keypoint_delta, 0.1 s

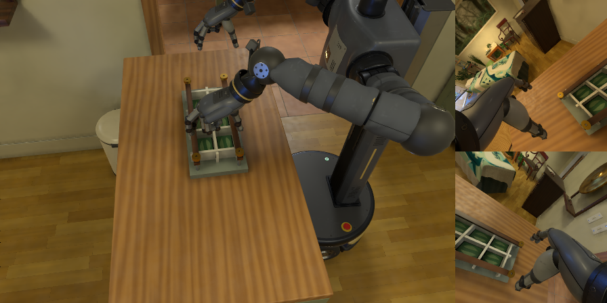R -32 694 955, 0 100 0, -100 0 -3, 96, tips 15 -10 124, 23 101 125, 6 104 125, -10 40 68, -21 39 61. L -28 660 582, 0 100 0, 100 0 4, 96, tips 15 10 124, 23 -101 125, 6 -104 125, -10 -40 66, -21 -39 60. Base. Camera 930, 0 79 61, 100 0 0

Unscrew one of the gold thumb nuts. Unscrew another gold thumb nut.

R503517503477500475524500524t500513500i501487500m500488500r500500498l501500498 L507515506478500481523500521t500487500i501513500m500512500r500500500l501500500 B500500500
